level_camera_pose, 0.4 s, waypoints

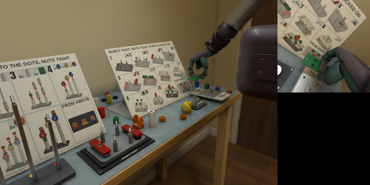R 275 226 888, -1 100 1, -69 -2 73, 33, tips 15 21 124, 24 69 125, 6 69 125, -10 42 56, -22 42 51. Base. Camera 329, -2 31 95, 100 6 0
R569556472499600501431498573033t500500500i500500500m500500500r500500500l500500500 B500500500

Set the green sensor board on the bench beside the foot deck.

R571571474499600502431498572018t501516496i499492498m499491497r499500501
